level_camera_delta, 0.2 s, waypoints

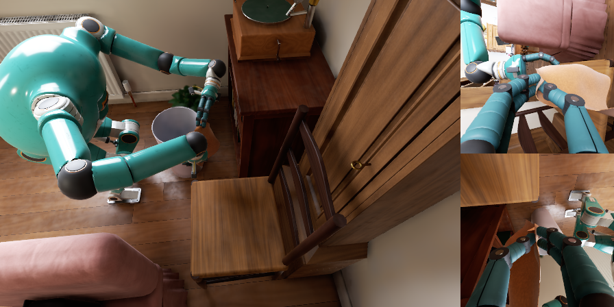R -135 821 504, -15 93 33, -99 -12 -11, 0, tips 0 -10 147, 12 6 148, -12 7 148. L -105 729 612, -24 32 -92, -2 94 34, 0, tips 0 7 146, 12 -3 146, -12 -4 148. Camera 1502, 0 84 55, 100 0 0

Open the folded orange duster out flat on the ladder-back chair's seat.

R522485470491508489500t500529483i500478488m500477487 L515502486501491504501t500474485i500518490m500523487
